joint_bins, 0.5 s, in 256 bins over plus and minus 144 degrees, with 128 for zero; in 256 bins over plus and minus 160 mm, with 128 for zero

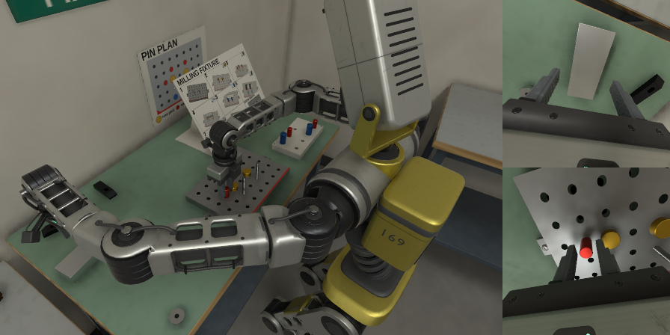R joints 87 -3 -94 81 -92 86 -106, 396 98 56, 0 0 -100, 17 -99 0, 32. L joints 91 55 -95 52 93 -87 -77, 524 490 76, 0 0 -100, 96 27 0, 83. Torso joints 405. Base. Camera -83 535 740, 48 -56 -67, -74 -67 2

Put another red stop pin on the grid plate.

130 129 130 129 130 130 128 75 128 128 128 128 128 128 128 191 128 128 128 128
